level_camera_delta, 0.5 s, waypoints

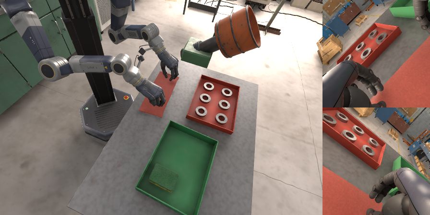R 23 616 463, 18 98 -7, 91 -20 -36, 16, tips 15 31 124, 23 63 125, 7 63 126, -10 40 66, -21 39 59. L 87 618 636, 13 99 -9, -80 16 58, 17, tips 15 -31 124, 24 -62 125, 6 -63 125, -10 -40 66, -22 -39 60. Camera 1511, 6 82 57, 100 -7 0

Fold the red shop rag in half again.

R500510500500500500501t499499500i500501500m500500500r500500500l500500500 L502510498499500500501t500500500i500499500m500500500r500500500l500500500
